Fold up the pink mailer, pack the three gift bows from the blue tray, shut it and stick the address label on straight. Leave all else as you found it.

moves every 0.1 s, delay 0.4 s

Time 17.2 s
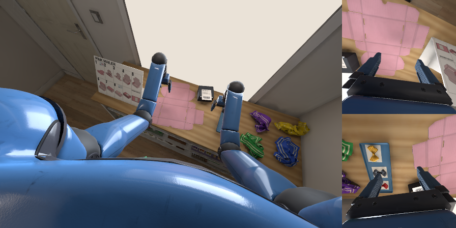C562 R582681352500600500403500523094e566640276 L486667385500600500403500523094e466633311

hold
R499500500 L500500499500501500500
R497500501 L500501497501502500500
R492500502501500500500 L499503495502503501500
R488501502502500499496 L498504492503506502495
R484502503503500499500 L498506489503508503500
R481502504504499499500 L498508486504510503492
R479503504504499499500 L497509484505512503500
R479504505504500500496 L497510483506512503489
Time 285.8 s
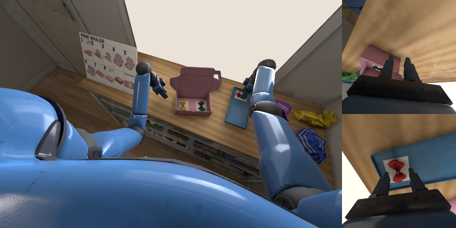C562 R623670379499600500455500410052e590604306 L492660368541591503473509596030e458642296

hold
R500501501
R500502501
R500503500
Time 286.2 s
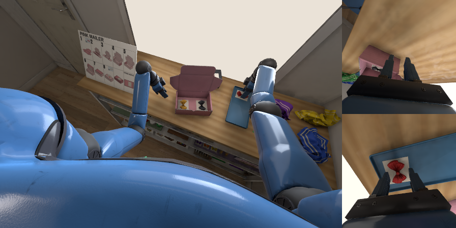C562 R623670379499600500455500410052e590604306 L492660369541591503473509596030e458642297

R499504500500500499500
R500504500
R500505500
R501504500
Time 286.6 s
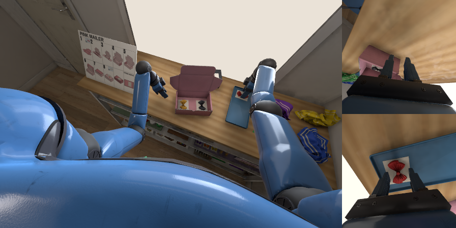C562 R623671379499600500455499410052e590603306 L492660368541591503473509596030e458642296

R500504501
R500503501501500500500
hold
hold
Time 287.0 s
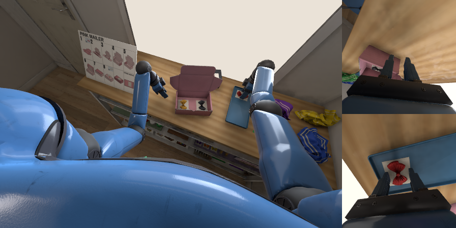C562 R623673379500600500455500410052e590603307 L492660368541591503473509596030e458642297

R500500500
hold
hold
R500499500500500500497
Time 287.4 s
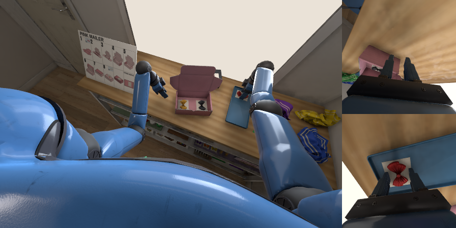C562 R623674379500600501455501410052e590603307 L492660368541591503473509596030e458642297

hold
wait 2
R500500500500500500497
hold
R500500499500500500497
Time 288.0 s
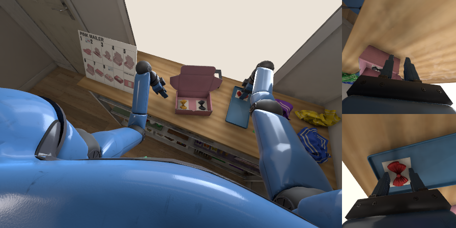C562 R623674379500600501455500410049e590602307 L492660368541591503473509596030e458642297

hold
R500500500500500500497
hold
R500499500500500500497
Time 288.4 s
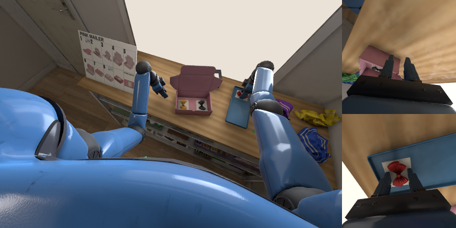C562 R623674379500600500455500410043e590602307 L492660368541591503473509596030e458642297

hold
hold
hold
hold
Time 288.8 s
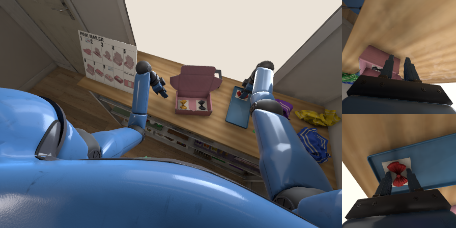C562 R623674379500600500455500410041e590602307 L492660369541591503473509596030e458642297

hold
hold
R500499499
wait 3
R499499500 L500498499
R499495500e499495500 L500494499e500495500
R500488500e500488500 L500488500e500488500
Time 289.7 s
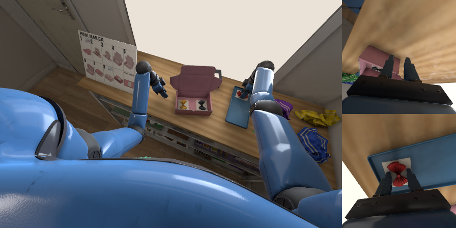C562 R623674379500600500455500410040e590603307 L492660368541591503473509596030e458642297

R500482500e500483500 L500482500e500482500
R500477499e499483499 L499478499e500480501
R500474499e499483499 L499475499e500479501
R500476499e500481499 L500476500e500479501
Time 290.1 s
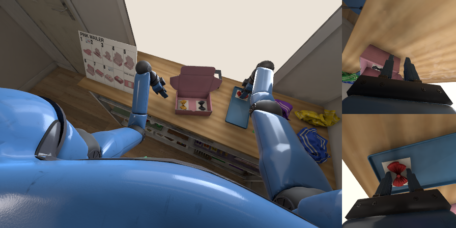C562 R623673379500600500455500410040e590603307 L492659368541591503473509596030e458642296

R500479499e500480500 L500479500e500479500
R500480500e500479500 L500480500e500480500
R500480500e500479500 L500480500e500480500
R500479500e500480500 L500479499e500480500
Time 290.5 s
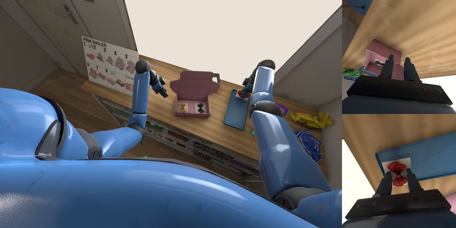C562 R623672379500600501455501410040e590604306 L492658369541591503473509596030e458642297

R500479500e500480500 L500479499e500480499
R500479500e500480500 L500479499e500480500
R500480500e500480500 L500480500e500480500
R500480500e500480500 L500480500e500480500
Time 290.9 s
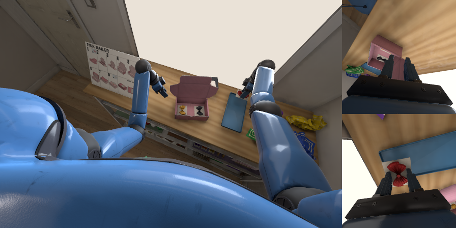C562 R623672379500600501455500410040e590603306 L492658368541591503473509596030e458642297

R500480500e500480500 L500480500e500480500
R500479500e499481500 L500479500e500480500
R499480499e500480500 L500480500e500480500
R499482499e500480500 L500481499e500480499
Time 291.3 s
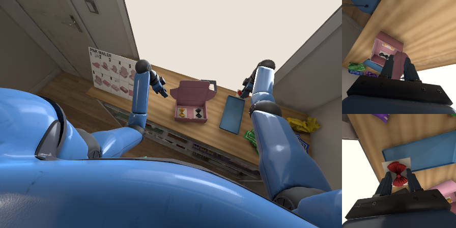C562 R623672379500600501455501410040e590603306 L492658368541591503473509596030e458642297

R500485500e500479501 L500484499e500481498
R500489500e500482501 L500490500e500485498
L500496500
hold
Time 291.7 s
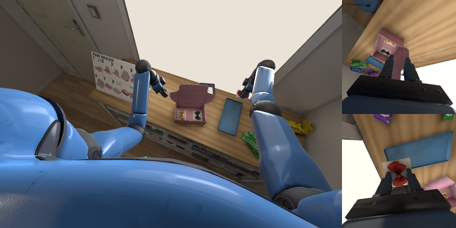C562 R623672379500600500455500410040e590603306 L492658368541591503473509596030e458642297

hold
hold
hold
R499499497
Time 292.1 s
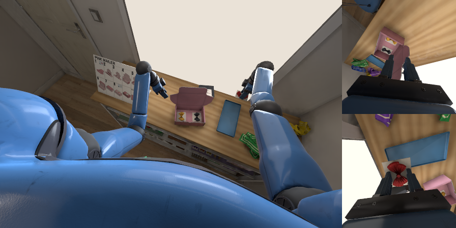C562 R623674379500600500455500410040e590603307 L493660368541591503473509596030e458643296

R497500494500501500500
R493502490500503500500
R489503485500505500500
R486504480500507500500
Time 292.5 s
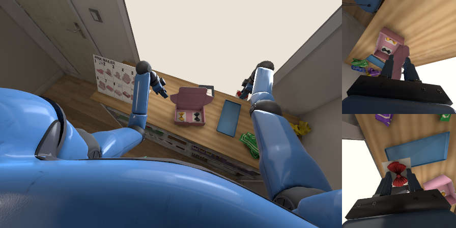C562 R622674379500600500455500410040e590604306 L493660368541591503473509596030e458642296

R483504476500508500500
R481505476500508500500
R480506478500509500500
R479507480500509500500
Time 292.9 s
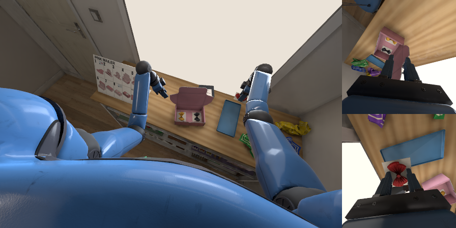C562 R619675374500600501450501413040e587612301 L492660368541591503473509596030e458642296

R478507482499509500500
R478508484499509500500
R478508486500509501500
R477508489500510501500
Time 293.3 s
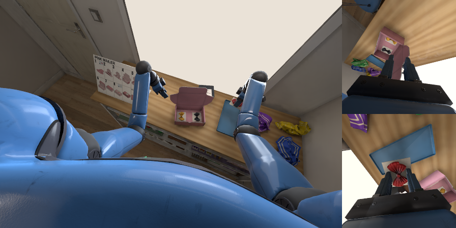C562 R610678363501600501438501421040e580629289 L493660368541591503473509596030e458642297

R477508491500511500500
R476509492500512500500
R474509493500513500500
R472509495500513500500
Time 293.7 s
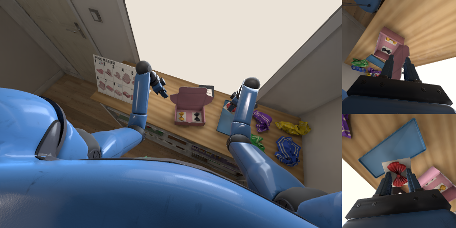C562 R600681357500600501427501431040e574635282 L493660368541591503473509596030e458642296

R471510495500513501500
R470510496500513501500
R470509497500513500500
R470509499500513500500
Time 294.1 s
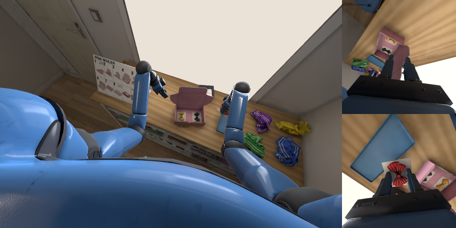C562 R590685354501600501417501445040e570639278 L493660368541591503473509596030e458642296

R471509501500513500500
R471508503500512501500
R471507504500511501500
R470505505500510500500
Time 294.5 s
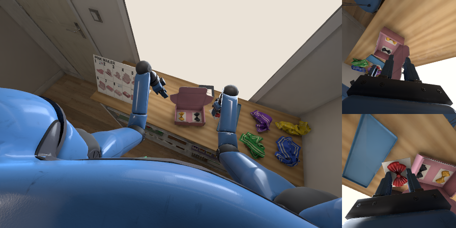C562 R575690352501600501406501465040e563642273 L493660368541591503473509596030e458642297

R468504506500508500500
R467504507500507500500
R467504507500508500500
R469504506500508501500
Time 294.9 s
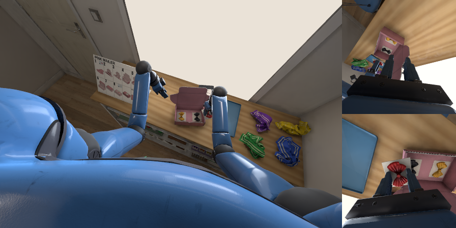C562 R564693353501600501402501480040e560642274 L493660368541591503473509596030e458642296

R471505506500507501500
R475506505501507500500
R479508504501507500500
R484512503
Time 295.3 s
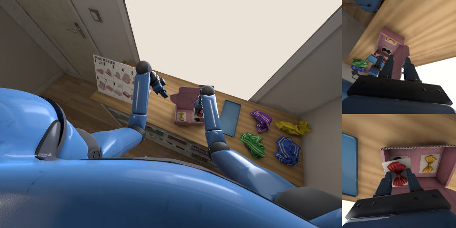C562 R548695357501600500400501494040e554640277 L493660368541591503473509596030e458642296

R489517502500502501500
R493520501
R496519501500500500500
R498514501
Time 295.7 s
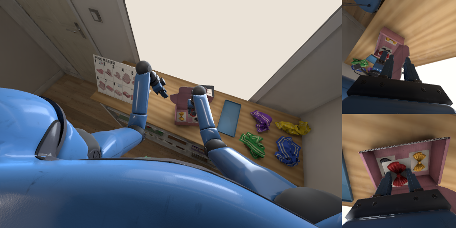C562 R539698358501600501400501502040e551639279 L493660368541591503473509596030e458642296

R499508500
R499503499
hold
R500500500
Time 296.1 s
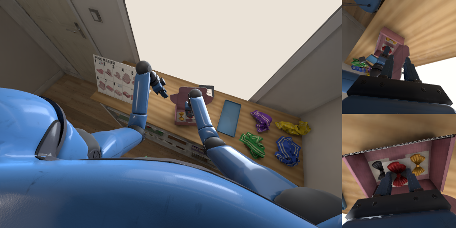C562 R536707359501600500400501504040e549637281 L493660368541591503473509596030e458642296

hold
hold
R500502500
R500505500
R500508500
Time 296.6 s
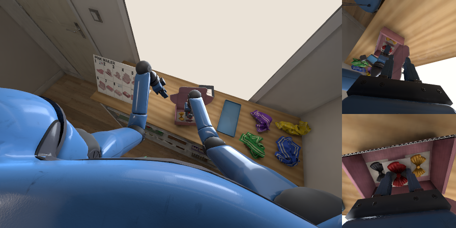C562 R536708359501600500400501503040e549637281 L493660368541591503473509596030e458642297

R500510500
R501511501
R501511501
R500509500
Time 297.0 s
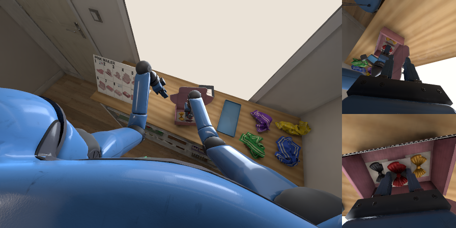C562 R536710359501600500400501503040e549637282 L493660368541591503473509596030e458642296

R500506500
hold
R500500500
R500500500
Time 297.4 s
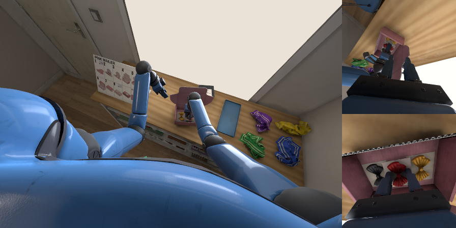C562 R536715359501600500400501503040e549636283 L493660368541591503473509596030e458642296

hold
R500500500500500501508
R499500500
R498500501
R499499500500501500500
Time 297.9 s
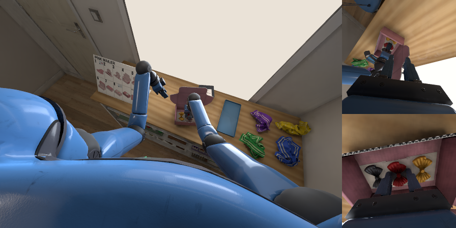C562 R536716359501600500400501503040e549636284 L493660368541591503473509596030e458642297

hold
R500500500
hold
hold
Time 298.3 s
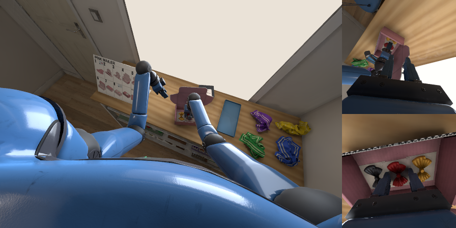C562 R536716360500600500400500504048e549635284 L493660368541591503473509596030e458642296

hold
R500497499
R500494499
R501490499
R502486498500499500503
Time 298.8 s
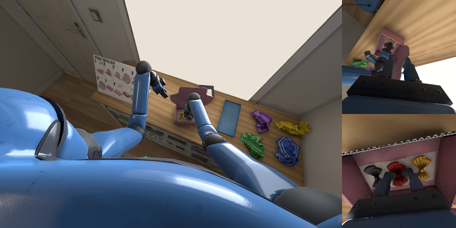C562 R536716360500600500400500504048e549635284 L493660368541591503473509596030e458642296

R503482498
R505479498
R509477498500500500495
R512477498500500500493
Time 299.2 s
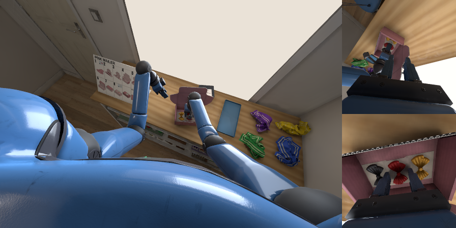C562 R536712359500600501400500504048e549637282 L493660368541591503473509596030e458642296

R514479497
R515480497
R516483498500496501500
R516487498501492501497
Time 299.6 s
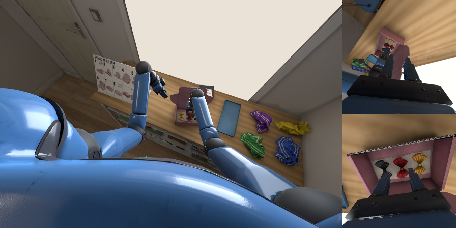C562 R540702358500600501400500503051e551638279 L493660368541591503473509596030e458642296

R516489498502490501500
R517490499502488502500 L499501500501501501504
R517491499502487503500 L499501500502501503500
R517492499502487503500 L499501500503502504503
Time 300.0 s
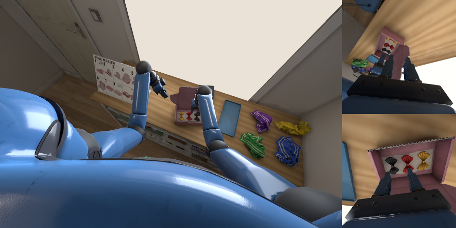C562 R546695358499600501400499499041e553639278 L493660368541591503473509596030e458642296

R518493500502487502500 L500501501504503505500
R517494500502487502496 L500502502505503506505
R516494500502487502500 L500502503506503507500
R516494500502487502495 L500502503506504507503
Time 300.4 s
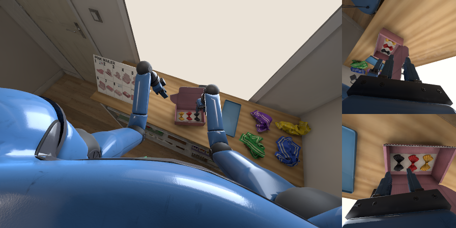C562 R553691357494600504402495481041e557641276 L492660368539592504474507596030e458643296

R515493501502487502505 L501502503505504506500
R514493501502487502500 L502501503505503506500
R513492502502488503500 L502501504505503507500
R512491502502488504500 L502501504506504507504
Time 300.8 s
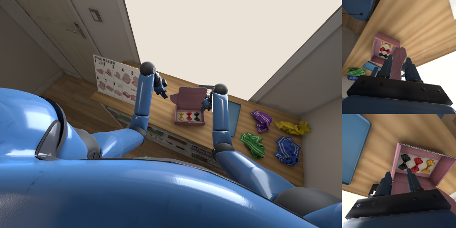C562 R561688357490599506409493459036e561641275 L492661370529595510480496598036e460643295

R512491502503487504500 L503500505506504507500
R511491502503487504503 L503500505505503507500
R511490502502488504500 L503500505505503506500
R511490503502488504497 L504500505506504506503
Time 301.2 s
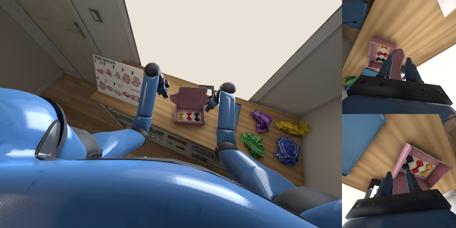C562 R567685358485599506418491444036e563640276 L493662371521596516485487598040e462643295

R510490503503488504500 L504500505506504507500
R510490503503488504500 L505500506505503507500
R510490504502488504500 L506499506505503507500
R509491505502487504500 L506499506505504506503
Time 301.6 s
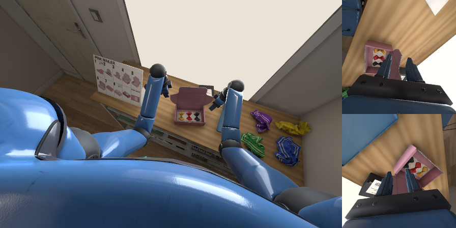C562 R572680359476597506433488427037e568638279 L494662374512596524493477597043e465643294

R508492506503487504500 L507499505503503505500
R507492506503488504500 L509499505500502503500
R505492507502488504500 L514499505498501502500
R503494509502488504503 L518498505496500501500
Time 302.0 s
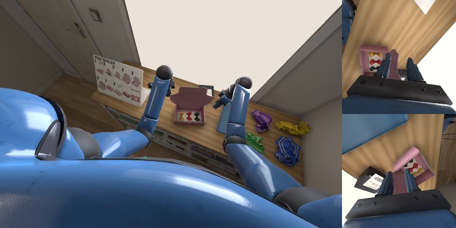C562 R576677361470595505446487417033e571636282 L497662376504595530500470595046e467643294

R501495514502488505500 L521497505495500500500
R499495518502488505500 L522497504494500500503
R496495523502488505496 L522498503494500500500
R493496525501488505500 L520499501495500500497
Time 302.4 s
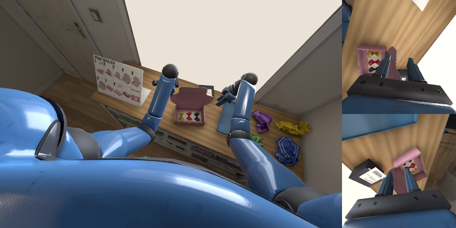C562 R579673365462593502467488407033e576630289 L503662379500596528504472596046e471640298

R491496521501488505500 L519499499495500500500
R489498515502489504504 L519499499495500500492
R489505507501494502500 L520499498495500500500
R490512502501498501500 L519499497495500500500
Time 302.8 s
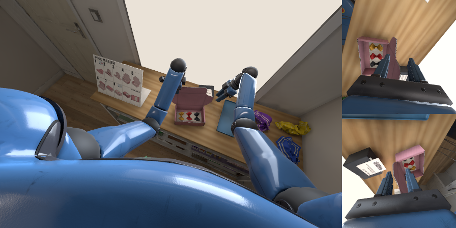C562 R577672373456590497483488402036e578622297 L511661380500598521504479598049e476636303

R491516499 L516499497496500500500
R492517497 L513499497497500500500
R494513497 L509500497497500500500
R496507499 L505500499
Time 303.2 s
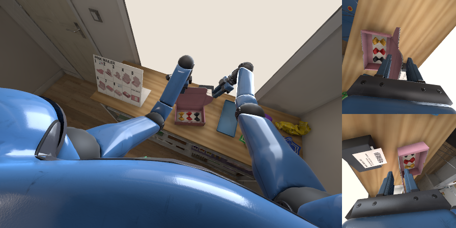C562 R572674378452587492497489401030e579609307 L521661380500599512504488599041e483630308

R498503499
hold
hold
L500499499
